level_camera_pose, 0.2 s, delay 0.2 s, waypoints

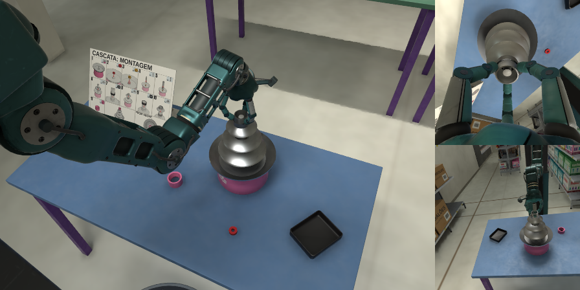R 19 751 770, -1 100 0, -46 0 -89, 41, tips 0 -29 153, 25 14 152, -25 14 153. Camera 1781, -5 75 65, 100 7 0
R505688442499600500454500411041t500500500i500500500m500500500

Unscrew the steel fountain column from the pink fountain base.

R505688442500600500461499408023t500526486i469482480m531482479
